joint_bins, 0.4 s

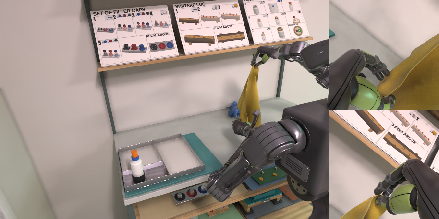R joints 95 29 -51 118 -141 96 -123, 504 -64 434, 63 12 -77, 75 15 64, 0, tips 14 38 125, 25 51 126, 7 49 125, -10 43 56, -22 41 51. L joints 23 23 -54 127 -23 -69 131, 474 -2 117, 59 -75 -31, -78 -62 0, 36, tips 15 -22 124, 23 -73 125, 6 -73 126, -10 -40 66, -21 -39 60. Torso joints 405. Base. Camera -406 671 699, 88 -23 -41, -28 -95 -9

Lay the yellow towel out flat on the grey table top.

128 128 128 128 128 128 128 0 128 128 128 128 128 128 128 128 128 128 128 128 128 128 128 128 128 128 128 128 128 128 61 128 125 128 128 133 128 128 134 128 128 128 128 128 128 128 128 128 128 128
